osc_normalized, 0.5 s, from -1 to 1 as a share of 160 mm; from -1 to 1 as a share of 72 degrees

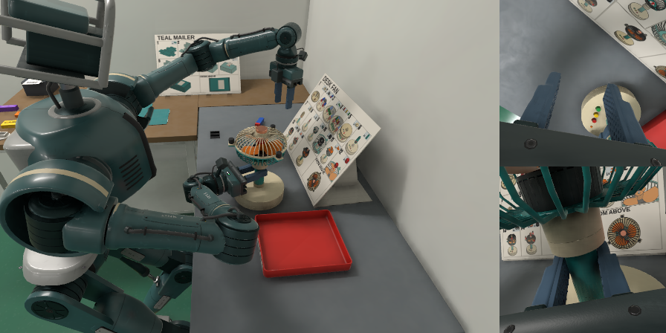R 443 123 97, 93 38 1, 38 -93 -2, 29. L 539 307 232, -1 1 -100, 47 -88 -1, 46. Base. Camera 332 -642 673, 8 80 -59, 100 -10 1

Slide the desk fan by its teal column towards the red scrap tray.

[-0.001, -0.001, -0.009, 0.001, 0.000, 0.040, 0.98, 0.000, 0.000, 0.000, 0.000, 0.000, 0.000, 0.16, 0.000, 0.000, 0.000]
